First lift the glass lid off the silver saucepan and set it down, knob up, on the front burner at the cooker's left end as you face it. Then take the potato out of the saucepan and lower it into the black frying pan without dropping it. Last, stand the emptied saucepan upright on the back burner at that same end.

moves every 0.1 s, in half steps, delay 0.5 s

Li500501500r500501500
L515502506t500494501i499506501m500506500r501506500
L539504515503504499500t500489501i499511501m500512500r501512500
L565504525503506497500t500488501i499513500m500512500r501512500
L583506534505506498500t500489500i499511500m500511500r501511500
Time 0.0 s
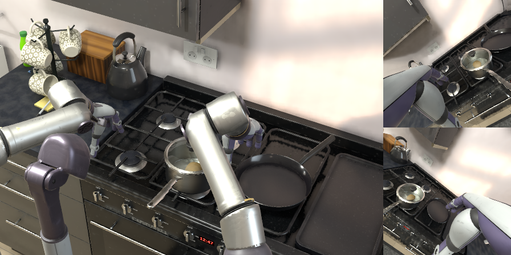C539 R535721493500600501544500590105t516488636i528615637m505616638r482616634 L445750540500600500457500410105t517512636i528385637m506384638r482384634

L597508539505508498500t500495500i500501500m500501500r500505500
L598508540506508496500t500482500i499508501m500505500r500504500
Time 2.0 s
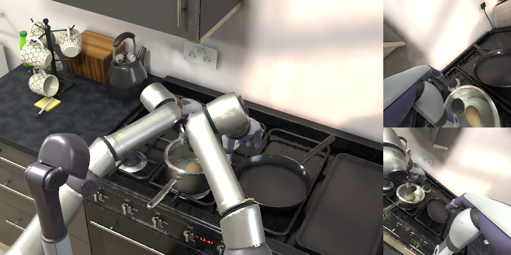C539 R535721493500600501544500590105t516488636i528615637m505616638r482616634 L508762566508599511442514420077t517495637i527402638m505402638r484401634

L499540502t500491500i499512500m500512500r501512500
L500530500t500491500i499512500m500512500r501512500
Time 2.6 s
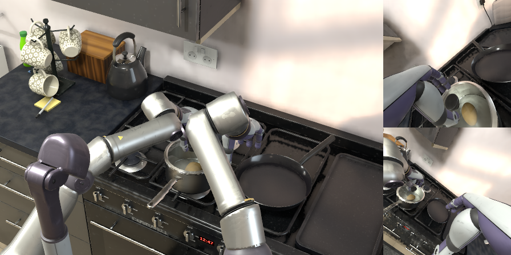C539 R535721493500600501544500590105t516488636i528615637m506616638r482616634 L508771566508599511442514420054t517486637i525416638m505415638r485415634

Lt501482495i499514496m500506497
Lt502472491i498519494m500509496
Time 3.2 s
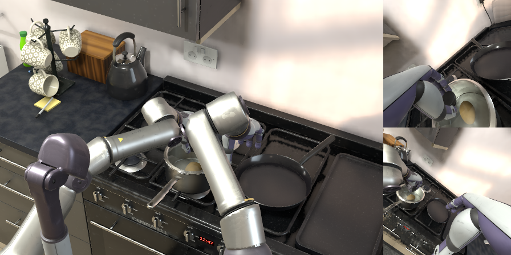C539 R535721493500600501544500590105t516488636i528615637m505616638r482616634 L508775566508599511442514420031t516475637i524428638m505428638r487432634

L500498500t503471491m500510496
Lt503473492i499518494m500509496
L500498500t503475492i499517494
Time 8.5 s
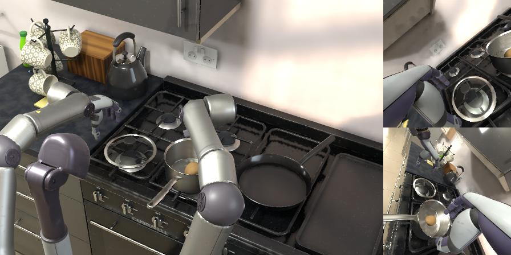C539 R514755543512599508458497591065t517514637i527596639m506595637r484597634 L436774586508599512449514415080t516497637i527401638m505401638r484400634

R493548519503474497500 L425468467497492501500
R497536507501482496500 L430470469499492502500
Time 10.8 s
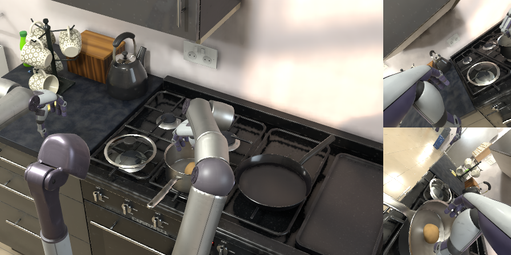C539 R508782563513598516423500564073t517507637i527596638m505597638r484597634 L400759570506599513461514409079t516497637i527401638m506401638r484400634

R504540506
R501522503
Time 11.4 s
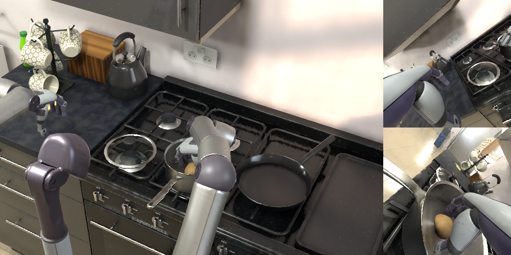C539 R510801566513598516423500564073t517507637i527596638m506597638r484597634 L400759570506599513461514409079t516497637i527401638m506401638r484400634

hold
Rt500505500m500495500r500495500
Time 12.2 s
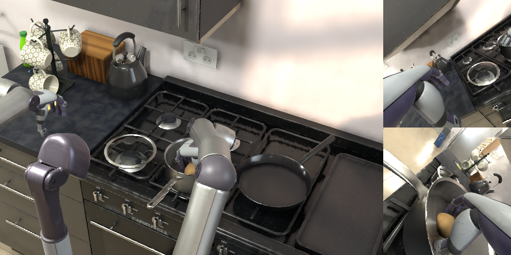C539 R510803566513598516423500564065t517511637i526594638m506592638r484593634 L400759570506599513461514409079t516497637i527401638m505401638r484400634

Rt500499500i500495500m500500499r500495500
Ri499494500m500501500r500495500
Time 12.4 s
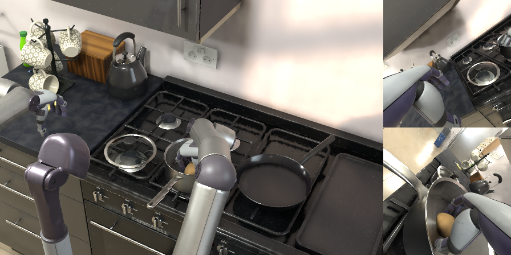C539 R510803566513598516423500564058t517514637i526591638m505588638r485589634 L400759570506599513461514409079t516497637i527401638m505401638r484400634

Ri499494500r500494500
Ri499493499r500494500
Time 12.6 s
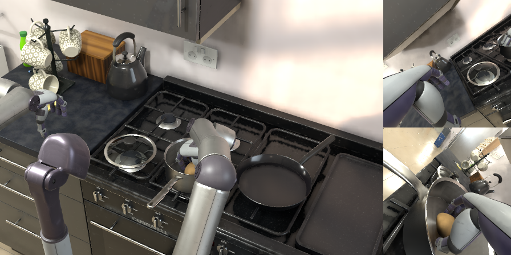C539 R510803566513598516423500564054t517516637i526589638m505585638r485586634 L400759570506599513461514409079t516497637i527401638m506401638r484400634

Rt500503500i500497499m500499500r500499500
Rt500509499i500496499m500498499
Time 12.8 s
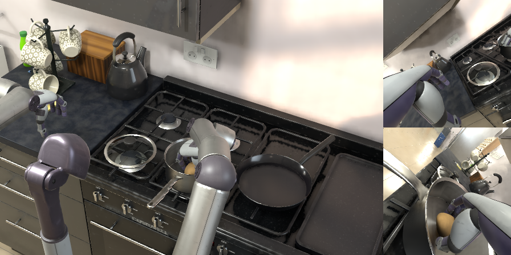C539 R510803566513598516423500564051t517517637i526586638m505584638r485583634 L400759570506599513461514409079t516497637i527401638m505401638r484400634

Rt501514498i500495499m500496499
Ri499493499
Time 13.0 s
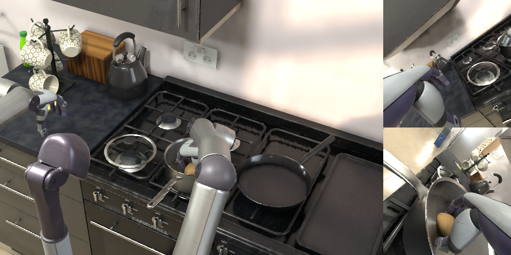C539 R510803566513598516423500564051t517516637i525584638m505585638r486580634 L400759570506599513461514409079t516497637i527401638m505401638r484400634

Rt501512499i499491499m500496500r500499500
hold
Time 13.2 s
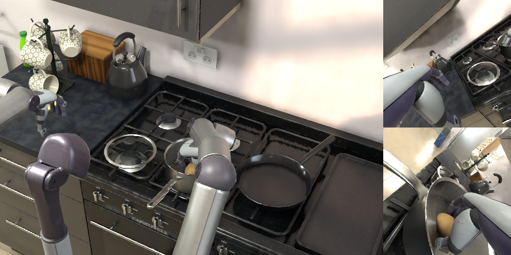C539 R510803566513598516423500564051t517515637i525580638m505585638r486576634 L400759570506599513461514409079t516497637i527401638m506401638r484400634

R500490500m500496499
R500472500i499491498
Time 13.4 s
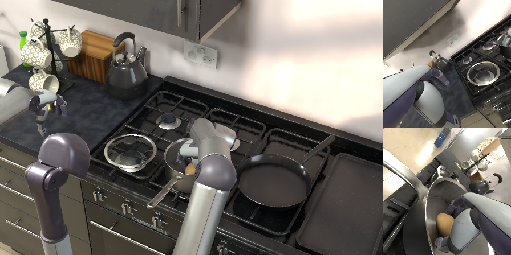C539 R510803566513598516423500564050t517516637i525581638m505584638r486577634 L400759570506599513461514409079t516497637i527401638m505401638r484400634

R500446500
R498422499
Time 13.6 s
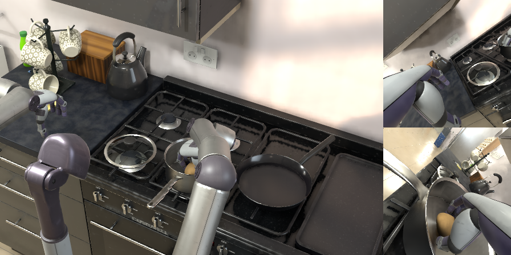C539 R510803566513598516423500564047t517518636i525581638m505584638r486577634 L400759570506599513461514409079t516497637i527401638m505401638r484400634

R499404497
R503398497
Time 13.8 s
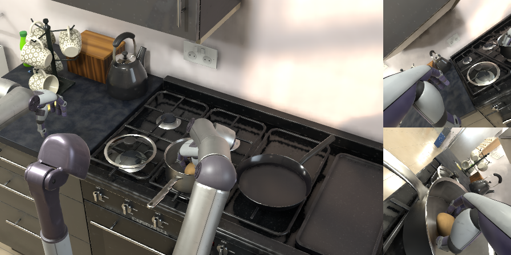C539 R510803566513598516423500564047t517518637i525581638m506583638r486577634 L400759570506599513461514409079t516497637i527401638m505401638r484400634

R526410495500504500500
R559438490500514500500
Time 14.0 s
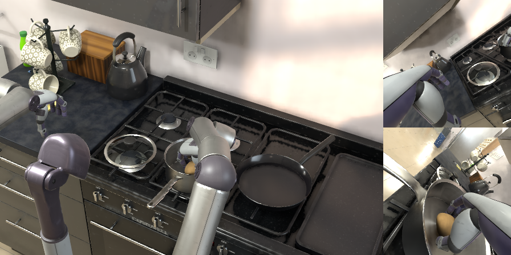C539 R510799566513598516423500564047t517518637i525581638m505583638r486576634 L400759570506599513461514409079t516497637i527401638m506401638r484400634

R589466487500522500500
R598486484500524500500
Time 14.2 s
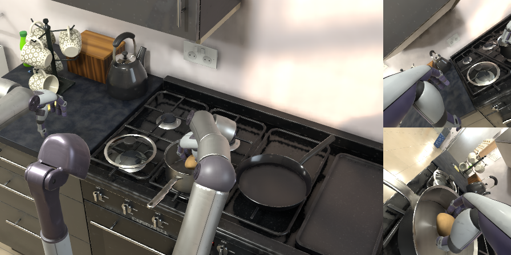C539 R510792566513598516423500564047t517518637i525581638m505583638r486576634 L400759570506599513461514409079t516497637i527401638m506401638r484400634

R603498483500524500500
R603504483498524499500
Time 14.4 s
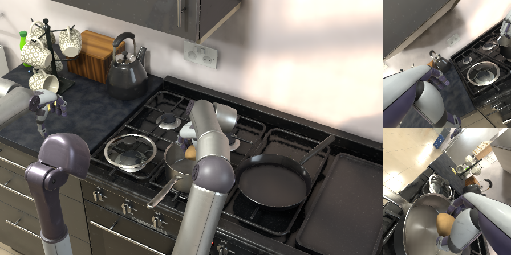C539 R510781566513598516423500564047t517518637i525581638m505583638r486576634 L400759570506599513461514409079t516497637i527401638m505401638r484400634

R600512485498524499500
R600526485500522500500
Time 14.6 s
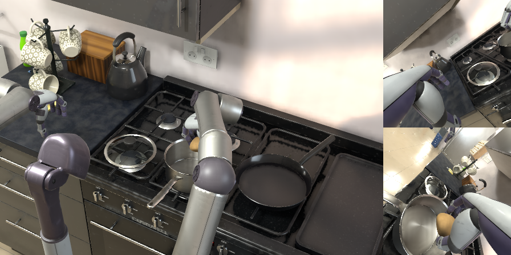C539 R519773564514598515428500569047t517518637i525581638m506583638r486576634 L400759570506599513461514409079t516497637i527401638m506401638r484400634

R596542485500520500500
R589552487501518498500
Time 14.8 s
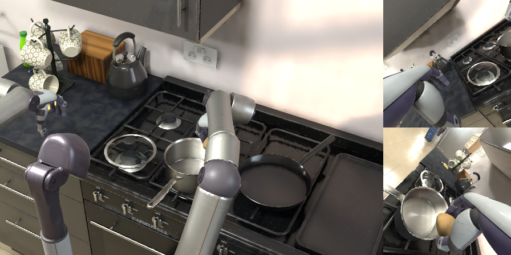C539 R530772562516598514434500575047t517518637i525581638m506583638r486576634 L400759570506599513461514409079t516497637i527401638m505401638r484400634

R582562486501516498500
R578566485501516498500
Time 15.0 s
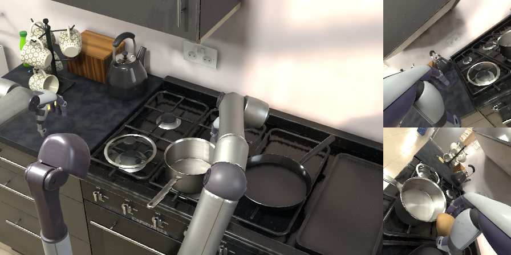C539 R538772561516598512439500580047t517518637i525581638m506583638r486576634 L400759570506599513461514409079t516497637i527401638m506401638r484400634

R567568487500512500500
R548568492500506500500
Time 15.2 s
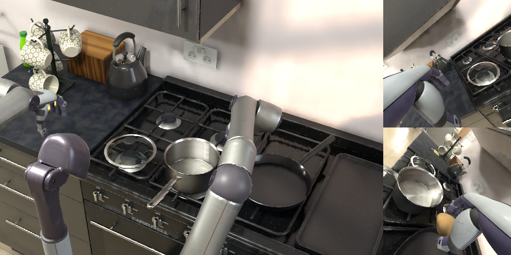C539 R552776559517598511448500585047t517518637i525581638m505583638r486576634 L400759570506599513461514409079t516497637i527401638m506401638r484400634

R527560497
R511540498
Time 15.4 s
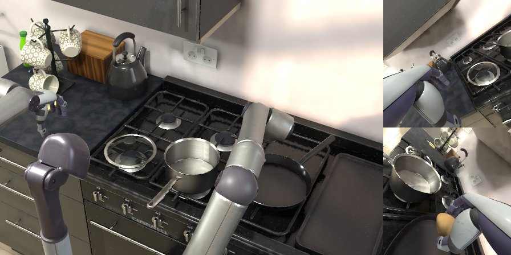C539 R559781558518598510452500588047t517518637i525581638m506583638r486576634 L400759570506599513461514409079t516497637i527401638m505401638r484400634

R503524497
R500516500
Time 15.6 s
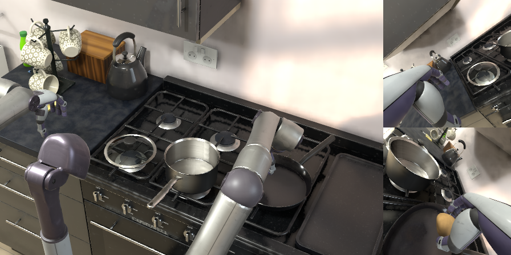C539 R568788556519598509458500591047t517518637i525581638m506583638r486576634 L400759570506599513461514409079t516497637i527401638m505401638r484400634

R500512500
hold
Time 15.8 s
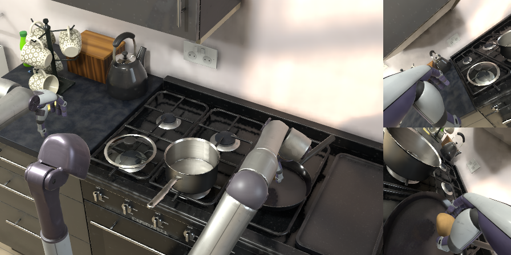C539 R573795555518598508460500592047t517518637i525581638m505583638r486576634 L400759570506599513461514409079t516497637i527401638m505401638r484400634

hold
hold
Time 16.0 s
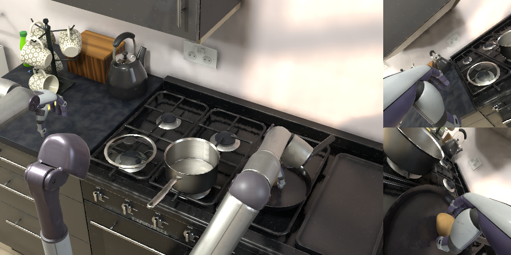C539 R575801555519598508460500592047t517518637i525581638m505583638r486576634 L400759570506599513461514409079t516497637i527401638m506401638r484400634

R500502500t500506499i500496499m500498499
Rt501500500i500499500m500499500
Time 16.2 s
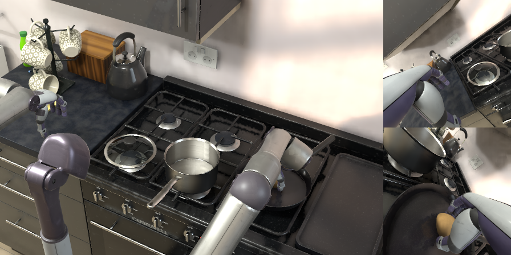C539 R575802555519598508460500592047t517518637i525581638m505583638r486576634 L400759570506599513461514409079t516497637i527401638m505401638r484400634

Rt500499500i500501500m500501500r500501500
Rt500499500i500502500m500502500r500502500
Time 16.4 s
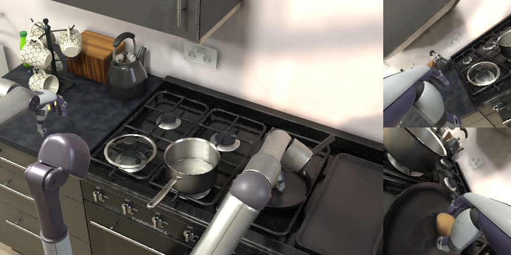C539 R575803555519598509460500592048t517517637i525581638m506583637r486576634 L400759570506599513461514409079t516497637i527401638m506401638r484400634

Rt500499500i500503500m500503500r500503500
Rt500498500i500504500m500503500r500504500
Rt500492500i501512500m500508500r499512500
Rt500490500i502517500m500510500r499514500
Rt500493500i502517499r499514500
Ri501512499
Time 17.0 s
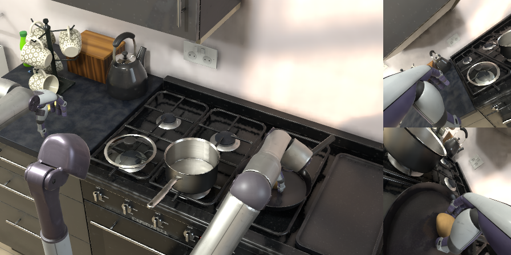C539 R575803555519598509460500592051t517516637i525582638m506585638r486578634 L400759570506599513461514409079t516497637i527401638m505401638r484400634

hold
Ri500497501
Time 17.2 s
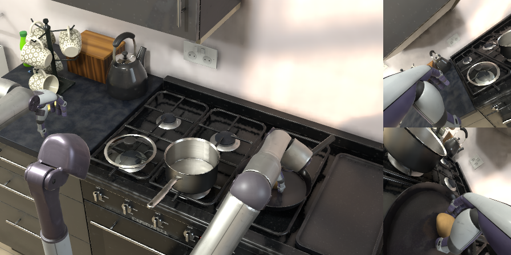C539 R575803555519598509460500592057t517513637i526585638m505588638r485583634 L400759570506599513461514409079t516497637i527401638m506401638r484400634

Ri499494501
Ri499493501
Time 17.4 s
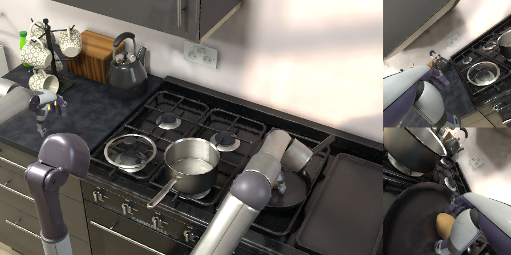C539 R575803555519598509460500592073t517507637i527598638m505595638r484593634 L400759570506599513461514409079t516497637i527401638m506401638r484400634

R501488498
R501466498i500496500
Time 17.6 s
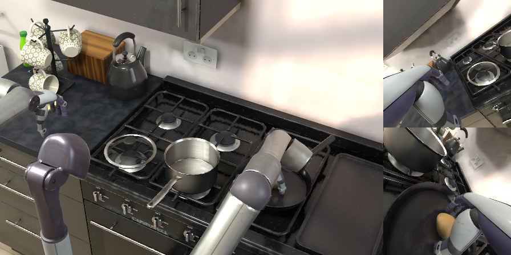C539 R575803555519598508460500592076t517506637i527602637m506596638r484596634 L400759570506599513461514409079t516497637i527401638m506401638r484400634

R497440497500504500500i500499500
R491418496500510500500
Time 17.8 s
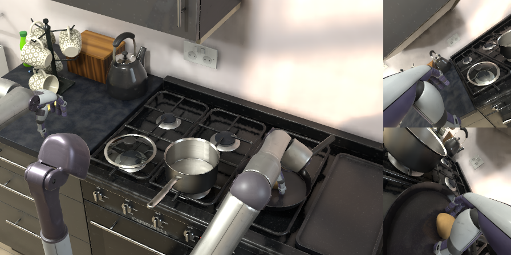C539 R575803555519598508460500592076t517506637i527601638m505596638r484596634 L400759570506599513461514409079t516497637i527401638m506401638r484400634

R485418494500512500500
R485438494500514500500
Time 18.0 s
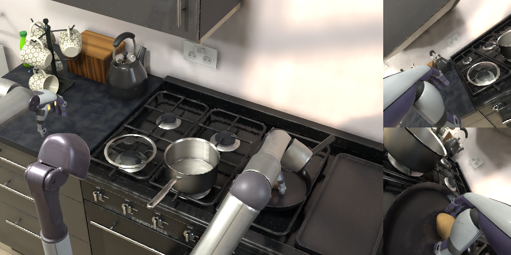C539 R575803555519598508460500592074t517506637i527597638m506596638r484596634 L400759570506599513461514409079t516497637i527401638m505401638r484400634

R491462496500512500500
R494482500
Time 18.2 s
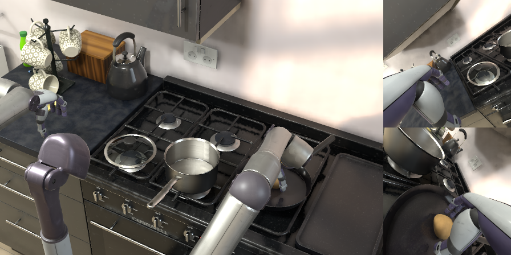C539 R575796554519598508461500592073t517506637i526595638m506596638r484596634 L400759570506599513461514409079t516497637i527401638m505401638r484400634

hold
R500500500
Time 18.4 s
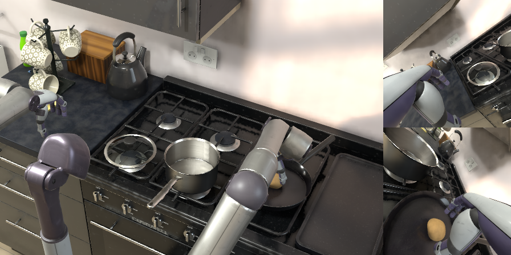C539 R573787554519598507465500594073t517506637i527595638m506596638r484596634 L400759570506599513461514409079t516497637i527401638m506401638r484400634

hold
R494496500500504500500t500505500i500495500m500494500r500495500
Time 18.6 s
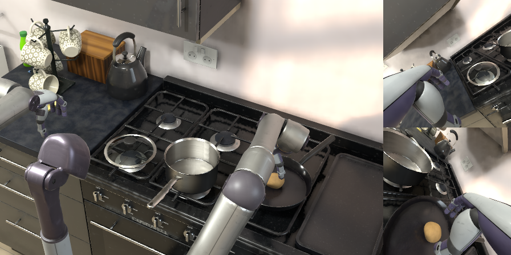C539 R572783553520598507469500595073t517506637i527596638m505596638r484596634 L400759570506599513461514409079t516497637i527401638m505401638r484400634

R478488500500512500500t500511500i499490500m500489500r501489500
R463478501499524502500t500512500i499489500m500488500r501489500
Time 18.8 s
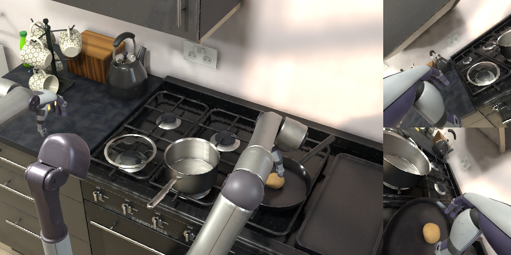C539 R572782553520598506471500596073t517506637i527596638m505596638r484596634 L400759570506599513461514409079t516497637i527401638m505401638r484400634

R451472500499532502500t500511500i499489500m500489500r501489500
R444468502499536502500t500508500i499495500m500495500r500495500
R439466503499538502500t500502500i500496500m500497500r500496500
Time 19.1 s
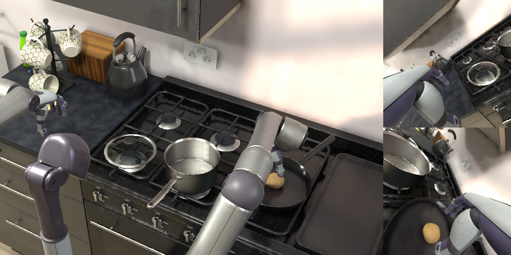C539 R572782553520598506471500596073t517506637i527595638m505596638r484596634 L400759570506599513461514409079t516497637i527401638m506401638r484400634

R441470503499538502500t500503500
R442474501501538503500t500502499i500496499m500498500
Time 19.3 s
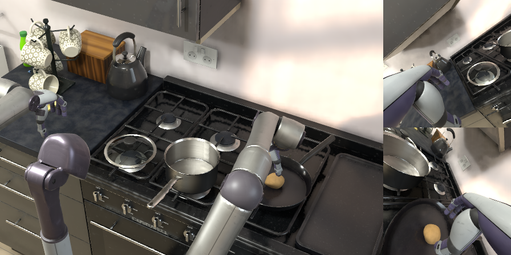C539 R569780553520598505477500597059t517513637i526589638m506588638r485589634 L400759570506599513461514409079t516497637i527401638m506401638r484400634

R434478500504538501500t500501500i500499500m500499500
R425480499509536499500t500501500
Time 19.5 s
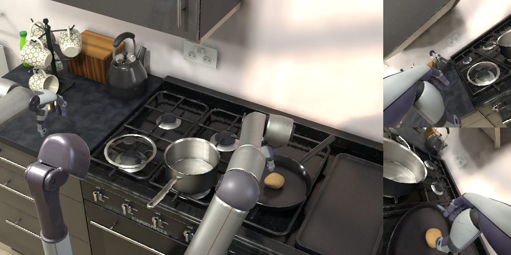C539 R565778553519598503486500599049t517518637i525584638m506583638r485584634 L400759570506599513461514409079t516497637i527401638m505401638r484400634

R416486500515532495500
R411490498519532494500
